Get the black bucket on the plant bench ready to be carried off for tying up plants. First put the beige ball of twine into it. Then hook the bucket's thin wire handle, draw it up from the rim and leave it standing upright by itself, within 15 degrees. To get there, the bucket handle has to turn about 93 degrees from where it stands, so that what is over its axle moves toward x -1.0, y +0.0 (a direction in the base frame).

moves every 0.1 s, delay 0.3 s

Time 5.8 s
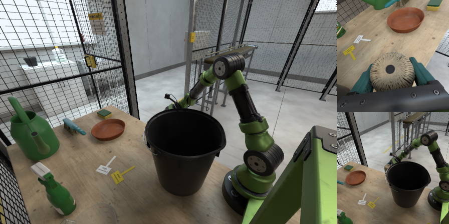C531 R484610410420559488489506599075e550523364

R508453483497494499500
R509454479499493498500
R511457475502493497500
R512460472505492497500
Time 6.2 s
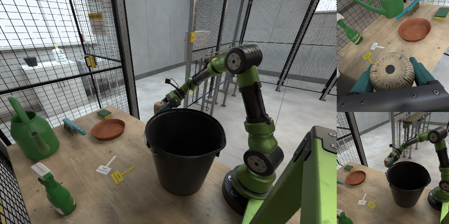C531 R486588405422559478482513598075e557516355

R514466468508492496500
R516471464511492495500
R518477460513492495500
R519484458514492494500
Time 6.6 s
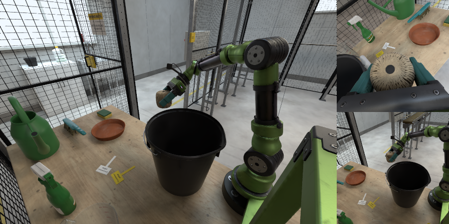C531 R491570395427562472473511596075e565511344

R518492458513493494500
R517499461511495495500
R514503466508496497500
R510505475505498498500
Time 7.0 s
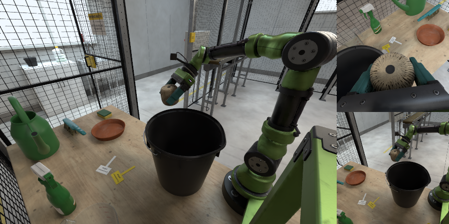C531 R499560378435572477463497593075e578508327

R506505484502499499500
hold
hold
R500500500
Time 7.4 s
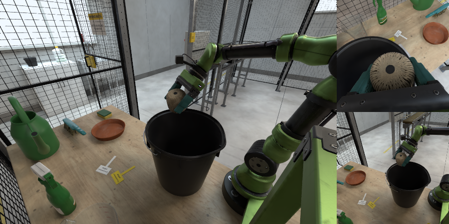C531 R505560364440578483458487590075e590510315

hold
R501506498501498499500
R501519494502494497500
R502533490503490494500
R503544487503487492500
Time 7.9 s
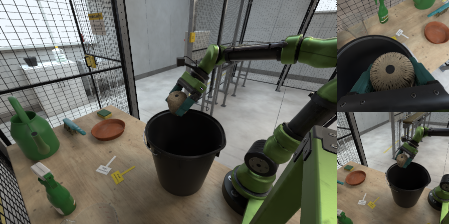C531 R506561362440578483457487589075e591510313

R504550485503485492500
R505552484503484492500
R505551484503483492500
R505551485502483492500
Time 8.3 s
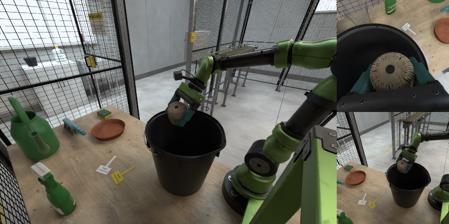C531 R506574359449583479445487582075e589509316

R505551485501483493500
R504551484500483493500
R504550484500483494500
R505550484499483494500
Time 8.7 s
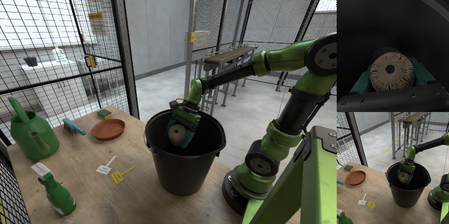C531 R508596352465589471425492566075e580508324

R505546485498484495500
R504540487498486495500
R503531491499489497500
R502521494499493498500
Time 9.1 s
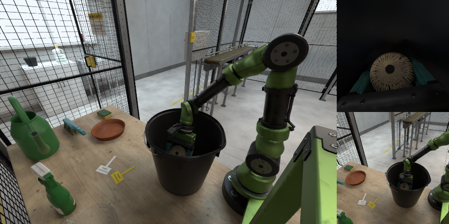C531 R510618345482592464410500544075e564509335

R501511497499497499500
hold
hold
hold
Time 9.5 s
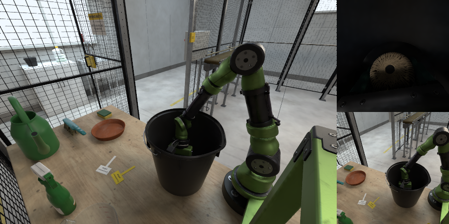C531 R512633341493591460404506529075e551514344

R500500500500500500519
hold
hold
hold
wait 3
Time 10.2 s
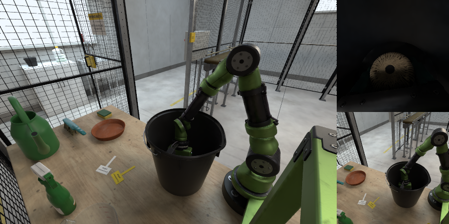C531 R512634340494591459404506528075e550515344

hold
hold
hold
hold
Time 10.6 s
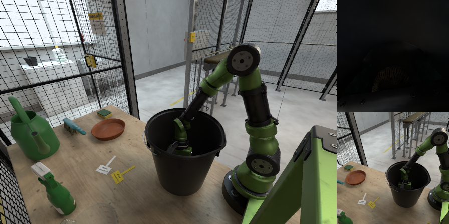C531 R512634340494591459404506528094e550515344

R499487504501504501500
R497473508502509503500
R496461512502513504500
R496454515502516505500
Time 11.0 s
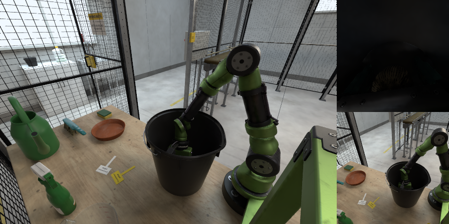C531 R512634340494591459404506528094e550515344

R496450516502517506500
R496449515501517506500
R496449513502517507500
R495448511504516507500
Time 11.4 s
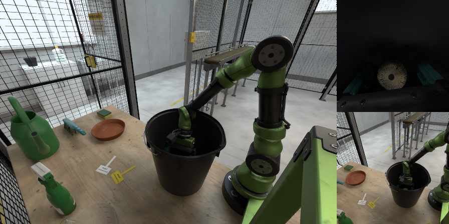C531 R510618345482592464410500545094e565509335

R493448508504516507500
R490448508504515508500
R485450511502514508500
R479454515498513507500
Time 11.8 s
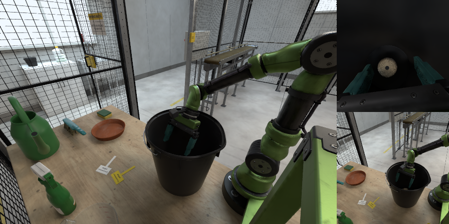C531 R509596351465590474425489565094e582508322

R473462521493511506500
R468470527489508505500
R465480531486504504500
R465490534484501503500
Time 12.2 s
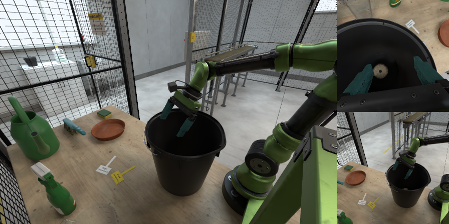C531 R502575355451586485442480579094e589509315

R466499536483499502500
R468507537483496502500
R473515537484493503500
R478522537485490505500
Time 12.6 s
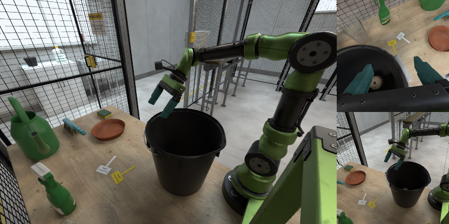C531 R488565368445579473449494586094e574508329

R486528533489488508500
R494532529494487510500
R501532522499488510500
R507529515502490510500
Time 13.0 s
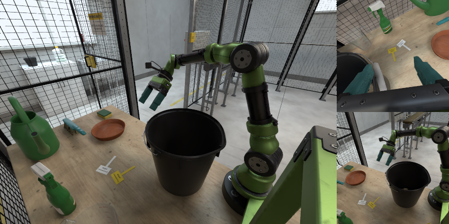C531 R476571384447568450441512579094e554516352

R508522508503492508500
R507515505503495506500
R504507502502497503500
hold
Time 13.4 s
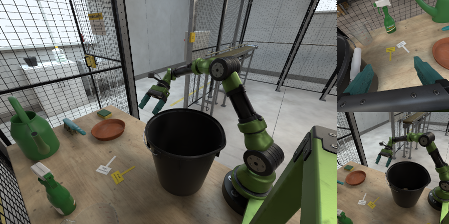C531 R476584393448558438426506567094e548527368

hold
R505502494
R510504487
R512503486
